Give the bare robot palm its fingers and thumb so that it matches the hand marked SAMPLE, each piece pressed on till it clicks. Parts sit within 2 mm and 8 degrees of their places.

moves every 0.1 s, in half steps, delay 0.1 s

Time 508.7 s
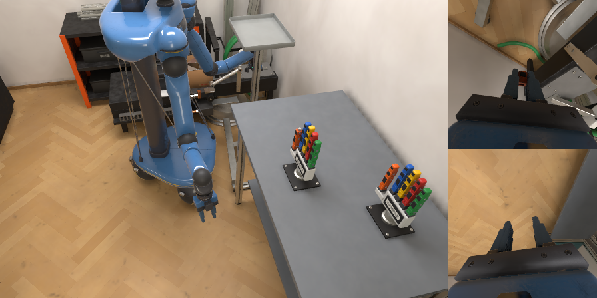C545 R482799436509598481591500542043e455763521 L559814731519597514440500580019e479763683

R500460500e500460500 L500458500e500460500
R500460500e500460500 L500460500e498460501
R500462500e500460500 L500462500e498460499
R500466500e501460502 L500466500e498460499
R500472500e499462502 L500472500e498462499
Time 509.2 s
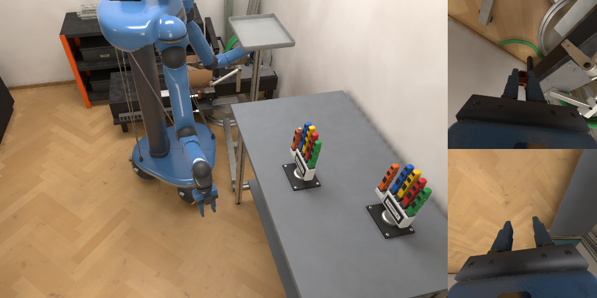C545 R482789436509598481591500542043e455751521 L559803731519597514440500580019e479752683

R500478500e501472502 L500478500e498472499
R500486500e500484500 L498484501e498486499
R500492500e500494500 Le500494500
L500496500
hold
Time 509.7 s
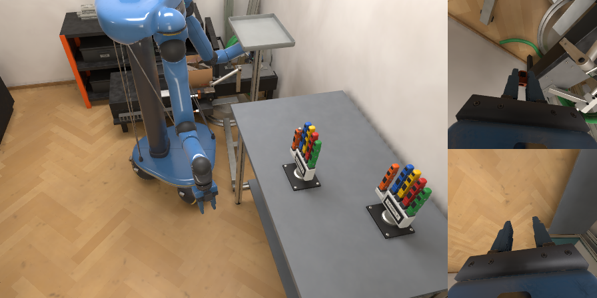C545 R482784436509598481591500542043e455747521 L559799731519597514440500580019e479748683

hold
R497500505 L495498495500502500500
R497502511 L489498490499504502500
R492504519502500501500 L479498483497508503500
R490506525 L469498475497512505500
R488508532504500501500 L458500468496516507500
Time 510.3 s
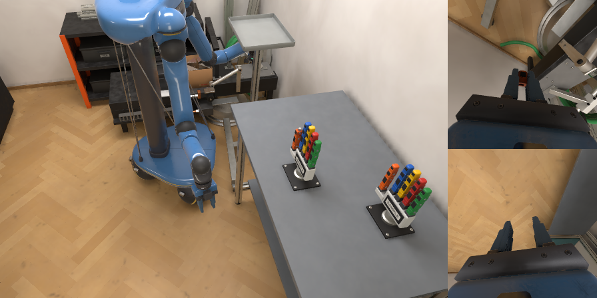C545 R481785439508598482591500542043e454749524 L555798728518598512444500583019e475749681

R485512539505500503500 L452500461494520510500
R483514544505500503500 L445500457495520512500
R482514548507500502500 L442500451495520512500
R483512546507500502500 L439500450493520512500
R483514546505500503500 L437500450495520512500
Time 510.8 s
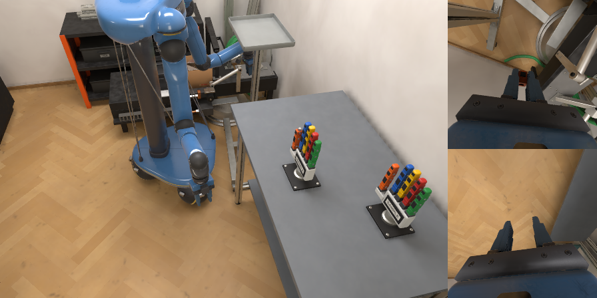C545 R477789451506599487591500542043e451752533 L541799716510599505461499592019e465753675

R482514548505500503500 L435500449495518512500
R482514548505500503500 L434500447495516512500
R483514546507500502500 L436500445497514511500
R483514546507500502500 L434500445497514511500
R483514546505500503500 L433498443496510509500
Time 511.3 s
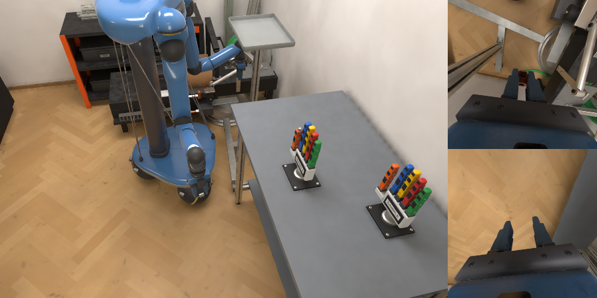C545 R472793464504600492591500542043e448754544 L523798702500600501476500597019e450755666

R481514546505500503500 L433498443498508507500
R482514548507500502500 L433500443498506507500
R483514546 L435500441498502507500
R485514543505500503500 L437500440500496506500
R484512541505500503500 L437500440499492504500
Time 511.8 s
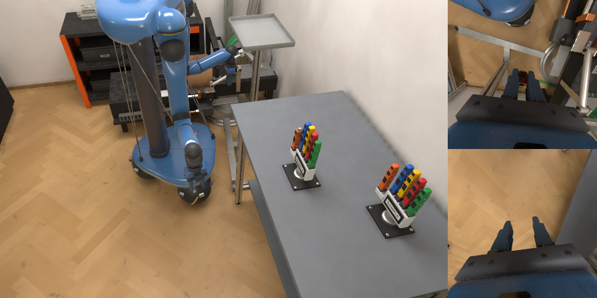C545 R467797477502600496591500542043e445755555 L504798685494600499481500598019e432754660

R487510537504500501500 L439498440498488501500
R489508530504500501500 L441498441498484499500
R493506520 L448500445499478498500
R495504512 L456500450501476496500
R497500505 L464498456500476494500
